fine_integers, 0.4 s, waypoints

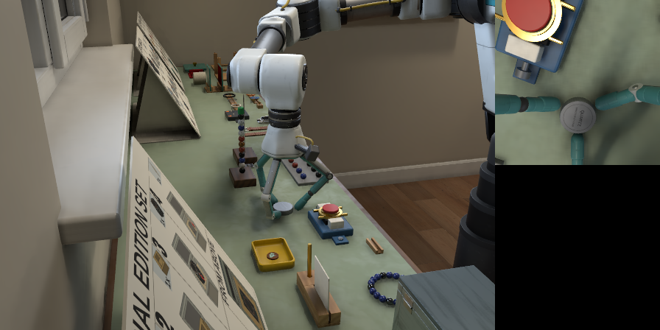R 518 83 731, 0 0 -100, 100 0 0, 45, tips 0 -28 168, 25 14 167, -25 14 167. Camera 637 915 1213, -5 -92 -40, -100 7 -2
51809,8306,73068,-22211,-22206,51,4469,0,-2807,16768,2538,1445,16738,-2512,1442,16714

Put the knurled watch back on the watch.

51812,8315,73080,-22207,-22208,45,2280,0,-2097,16603,1801,1011,16568,-1867,1023,16552
